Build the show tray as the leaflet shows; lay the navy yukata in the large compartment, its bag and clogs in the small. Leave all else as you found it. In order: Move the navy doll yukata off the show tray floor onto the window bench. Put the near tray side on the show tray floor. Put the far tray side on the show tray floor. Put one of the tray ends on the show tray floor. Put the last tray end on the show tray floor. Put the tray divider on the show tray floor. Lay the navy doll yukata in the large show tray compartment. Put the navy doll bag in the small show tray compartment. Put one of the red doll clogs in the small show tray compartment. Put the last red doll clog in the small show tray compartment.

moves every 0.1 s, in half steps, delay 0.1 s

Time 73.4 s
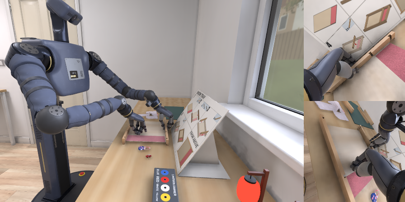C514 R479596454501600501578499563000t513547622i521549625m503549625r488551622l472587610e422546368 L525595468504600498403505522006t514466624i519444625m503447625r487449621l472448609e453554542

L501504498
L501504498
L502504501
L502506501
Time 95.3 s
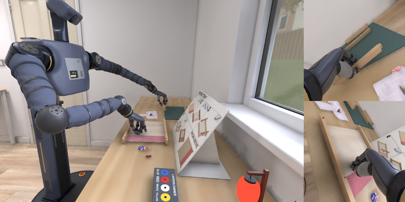C514 R479596454501600501578499563000t512548622i521549625m503549624r488551622l472587610e422546368 L526585574518598498402518506006t517466624i523444626m504446625r487449622l473450608e423513598

L490488475501520503500
L489494471501522503500
L489496471502522501500
L489498473502522501500
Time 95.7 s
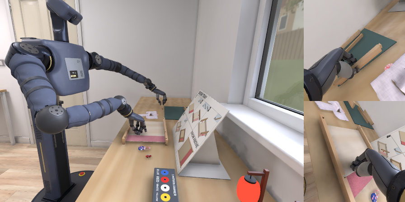C514 R479596454501600501578499563000t512548622i521549625m503549624r488551622l472587610e422546368 L524582569517598497404517522006t517466624i522444626m505446625r487449622l473450608e423508599

L489498473501522503500
L487498470501524503500t499466484m500508497r501506497l501500500
L488500468501524503500
L487500470501522503500
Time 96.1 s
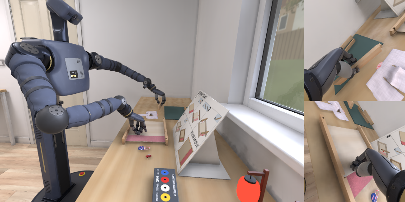C514 R479596454501600501578499563000t512548622i521549625m503549624r488551622l472587610e422546368 L521582563515599495409516538006t516466624i522444626m505446625r487449621l473450608e423507599

L489500471502522501500
L490500469502522501500l499499500
L488500468501522503500
L488498468499522502500
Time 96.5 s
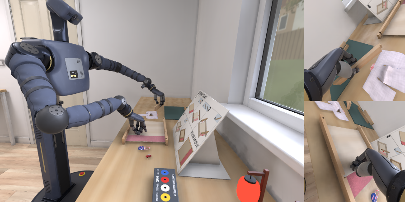C514 R479596454501600501578499563000t512548622i521549625m503549625r488551622l472587610e422546368 L518582557514599495415515551006t516466624i522444626m505446625r487449621l474449608e423508599

L488498468499522502500
L487498470501522503500
L489498471502522501500
L490498469502522501500
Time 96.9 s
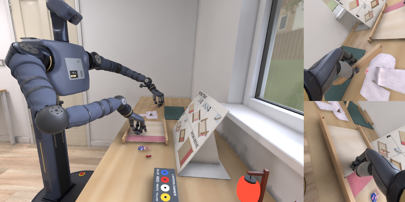C514 R479596454501600501578499563000t512548622i521549625m503549624r488551622l472587610e422546368 L514581549511599493426513567006t516466624i522444626m505446625r487449621l473449608e424510599

L488498468501522503500
L487498470501522503500
L489498471501522503500
L489498471501522503500
